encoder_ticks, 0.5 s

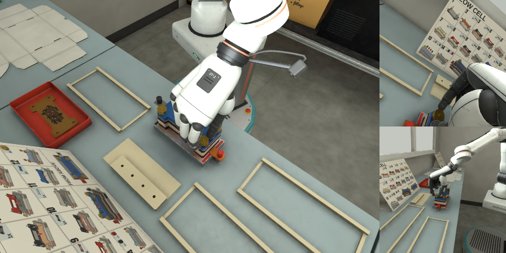R joints -62 19 95 -54 55 59, 443 529 100, 0 0 -100, 98 20 0, 10, tips 22 44 177, 22 89 178, 9 62 105, -14 57 94, -30 55 85. Torso joints 428. Base. Camera 632 753 561, -32 -48 -82, -85 53 2
1344,2269,3132,1436,2671,2716,10,22,44,177,22,89,178,9,62,105,-14,57,94,-30,55,85,428,0,0,2048

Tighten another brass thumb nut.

1344,2270,3130,1435,2674,2717,0,24,73,167,26,61,168,9,62,97,-15,57,86,-29,56,78,428,0,0,2048
